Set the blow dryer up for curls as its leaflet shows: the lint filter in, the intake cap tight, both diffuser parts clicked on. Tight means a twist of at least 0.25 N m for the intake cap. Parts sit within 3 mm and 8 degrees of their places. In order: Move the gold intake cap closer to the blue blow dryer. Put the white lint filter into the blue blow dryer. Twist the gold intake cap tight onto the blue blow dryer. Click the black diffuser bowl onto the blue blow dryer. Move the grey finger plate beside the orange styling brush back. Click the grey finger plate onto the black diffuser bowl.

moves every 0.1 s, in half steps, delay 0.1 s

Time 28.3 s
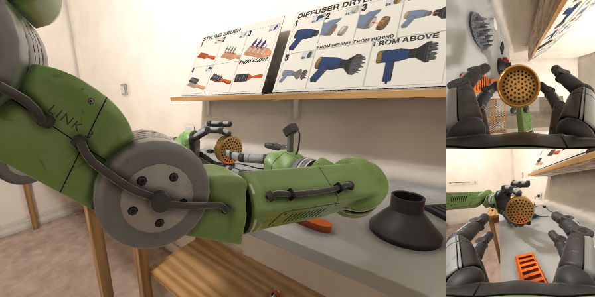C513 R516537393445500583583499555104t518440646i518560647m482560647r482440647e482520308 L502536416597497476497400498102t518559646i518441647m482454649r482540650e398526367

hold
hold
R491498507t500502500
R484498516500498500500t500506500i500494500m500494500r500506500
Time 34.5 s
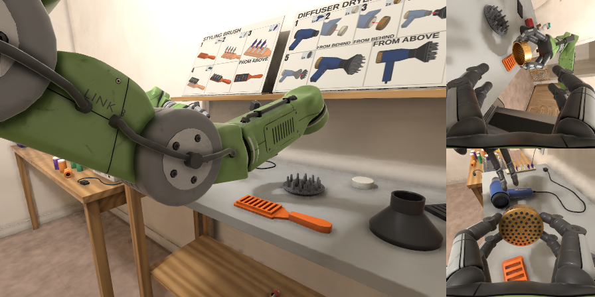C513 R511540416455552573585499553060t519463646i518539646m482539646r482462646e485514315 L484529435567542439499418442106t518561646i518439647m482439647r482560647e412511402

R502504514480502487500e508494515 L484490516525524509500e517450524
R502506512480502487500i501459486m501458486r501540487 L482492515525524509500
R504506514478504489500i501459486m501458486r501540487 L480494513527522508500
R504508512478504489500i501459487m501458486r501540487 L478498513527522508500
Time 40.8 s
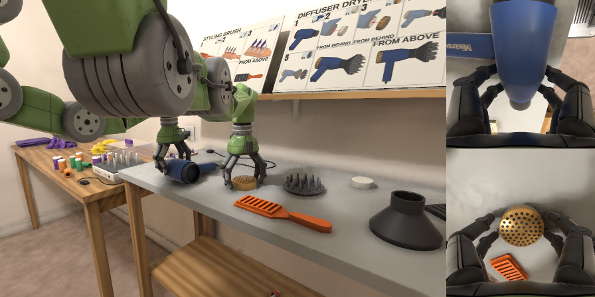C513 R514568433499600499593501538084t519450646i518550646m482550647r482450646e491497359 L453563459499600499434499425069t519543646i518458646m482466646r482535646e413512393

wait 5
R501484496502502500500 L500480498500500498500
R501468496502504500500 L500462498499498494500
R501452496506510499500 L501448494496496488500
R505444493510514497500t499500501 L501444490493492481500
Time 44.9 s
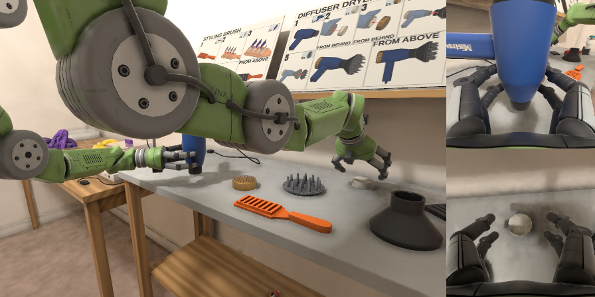C513 R599556420550570551572500430084t518450647i518550646m482550647r482450646e510507337 L475549443600502510510499400069t519543646i518458646m482467646r482535646e396524364

L498496498502500498500
R498496498 L498498498
hold
hold
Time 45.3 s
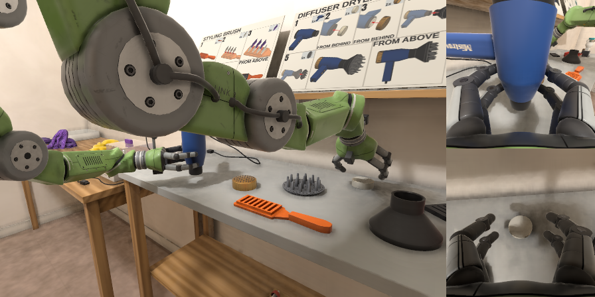C513 R600556421550570551572500430084t518450647i518550646m482550647r482450646e510507337 L475549443600500510510499400069t519543646i518458646m482467646r482535646e396525364

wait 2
R496498501
hold
R498498498
hold
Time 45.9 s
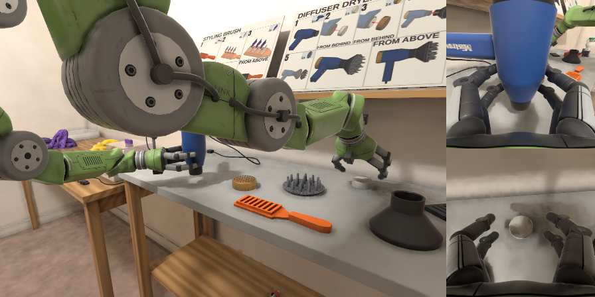C513 R599556421550570551572500430084t518450647i518550646m482550647r482450646e510507337 L475549443600500510510499400069t519543646i518458646m482467646r482535646e396525364

hold
R502502502t500505500i500495500m500495500r500506500
R507508505
R510516511502500498500i500495500m500495500r500506500
R512522513i500496500m500496500
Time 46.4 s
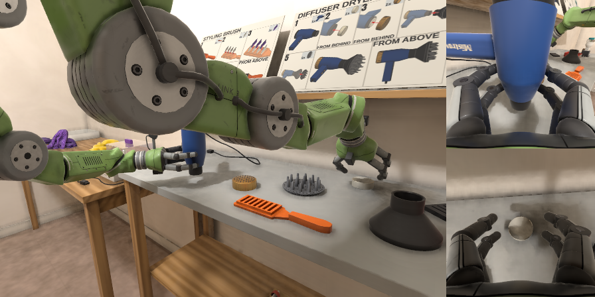C513 R601557422550570551572500430076t518454647i518546646m482546647r482455646e511507338 L475549443600500510510499400069t519543646i518458646m482467646r482535646e396525364

R512526511t500501500
R509522507t500502500
R505518503t500501500i500496500m500497500r500504500
R500512502t500507499i500488499m500488499r500511499
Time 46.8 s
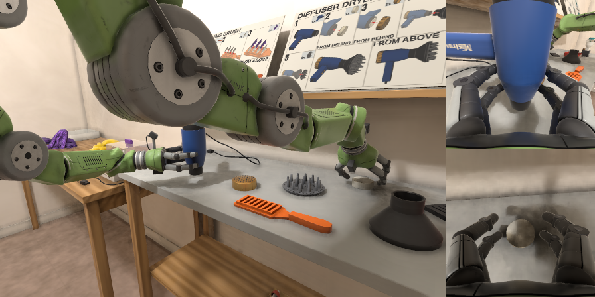C513 R603563425550569552572500430072t518456647i518543646m482543647r482457646e514506341 L475549443600500510510499400069t519543646i518458646m482467646r482535646e396525364

Rt500501500i500501500m500501500r500499500
R498500498i500504500m500504500
hold
hold
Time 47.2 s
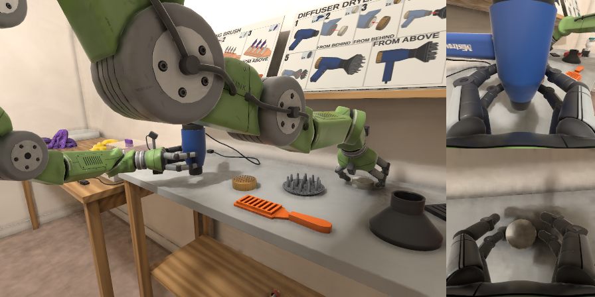C513 R603564425550569552572500430067t518458647i518541646m482541647r482460646e515506342 L475549443600500510510499400069t519543646i518458646m482467646r482535646e396525364

Rm500490500r500509500
Rm500491502r500509502
Rm500493503r500507503
Rm500493502r500507502
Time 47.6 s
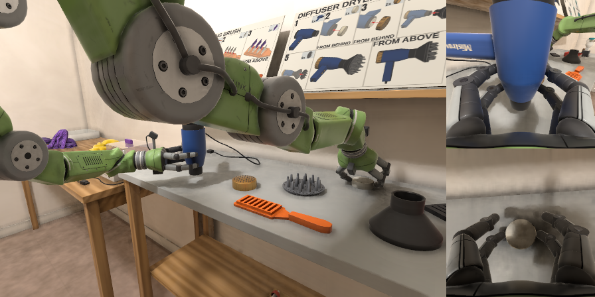C513 R603564425550569552572500430070t518457647i518543646m482536648r482464648e515507342 L475549443600500510510499400069t519543646i518458646m482467646r482535646e396525364

Rm500491501r500509501
Rm500490501r500510501
Rm500489500r500510500
hold
Rr500510499 Lm500540484r500459484
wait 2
R493482493
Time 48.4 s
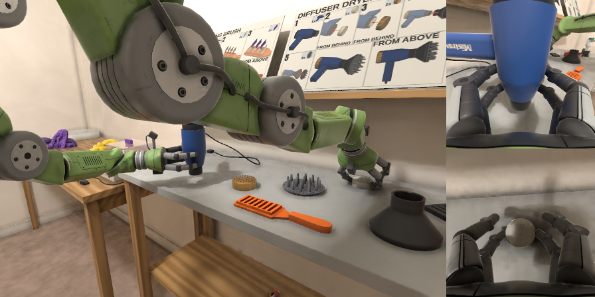C513 R603564425550569552572500430070t518457647i518543646m482534651r482466650e515506342 L475549443600500510510499400069t519543646i518458646m482467646r482535646e396525364

R486466486e493498495 Le500508500
R470456472500498500500e470508472
R452458458500496500500e456522456
R438464448500492500500
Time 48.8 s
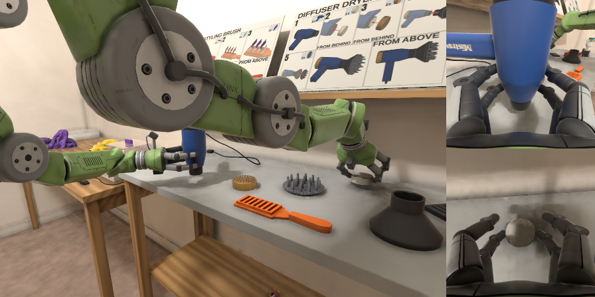C513 R602560423550570552572500431070t518457647i518543646m482534651r482466651e511507338 L475550443600500510510499400069t519543646i518458646m482467646r482535646e396525364

R430470445500490500500
R424476448500488500500
R423476456500486500500
R420478460500484500500
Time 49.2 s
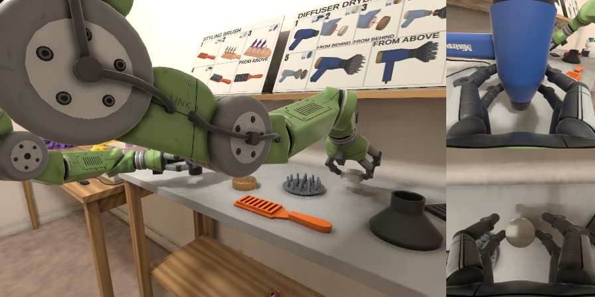C513 R586552411547569555577499436070t518457647i518543646m482534651r482466651e498513326 L475549443600500510510499400069t519543646i518458646m482467646r482535646e396525364

R418476463500484502500
R417468471500484502500
R416456479500484500500
R417452487500484500500
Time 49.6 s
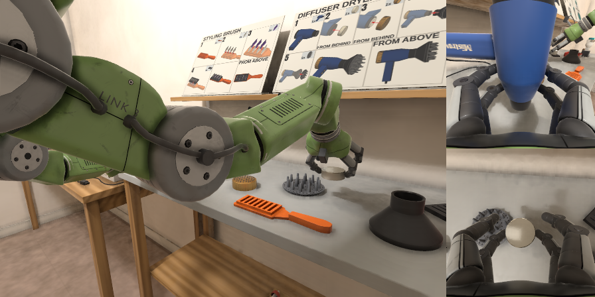C513 R569547404540570560583500444070t518457647i518543646m482534651r482466651e486514315 L475549443600500510510499400069t519543646i518458646m482467646r482535646e396525364

R420452493500484502500
R421452499500484502500
R420450503500484500500
R420450505500484500500
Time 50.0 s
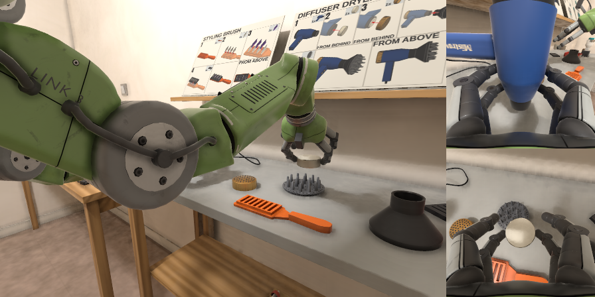C513 R554538402534569563588499453070t518457647i518543646m482534651r482466651e478512308 L475549443600500510510499400069t519543646i518458646m482467646r482535646e396525364

R420448507500484502500e483494482
R421448511500484502500e490500489
R420450517500484502500e495498495
R418454521500484502500e500504502 Le500498500
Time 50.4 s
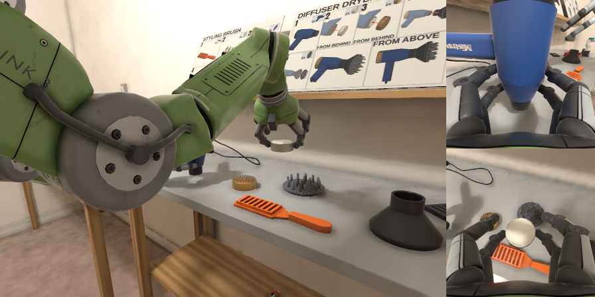C513 R535527404527569567593499464070t518457647i518543646m482534651r482466651e474510304 L475549443600500510510499400069t519543646i518458646m482467646r482535646e396525364

R417456525500484502500e503502504
R415460530500484500500e505494507
R414464532500484500500e506498515 Le500496500
R414472532500484502500
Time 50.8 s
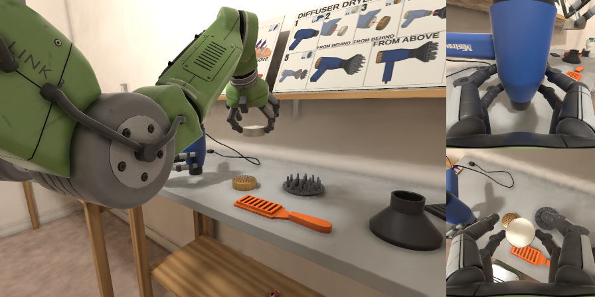C513 R520519408520569569596499473070t518457647i518543646m482534651r482466651e474510304 L475549443600500510510499400069t519543646i518458646m482467646r482535646e396525365

R416476534500484502500
R420480535500484502500
R421480539500484502500
R423478541500484500500
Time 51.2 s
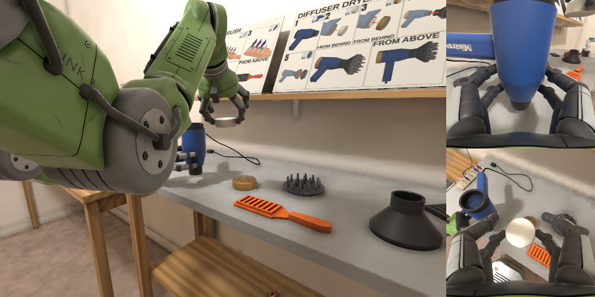C513 R502513416513570571599499483070t518457647i518543646m482534651r482466651e475509308 L475549443600500510510499400069t519543646i518458646m482467646r482535646e396525365

R423476541502484500500
R425484540502486502500
R432490537500488502500
R449492527500490500500
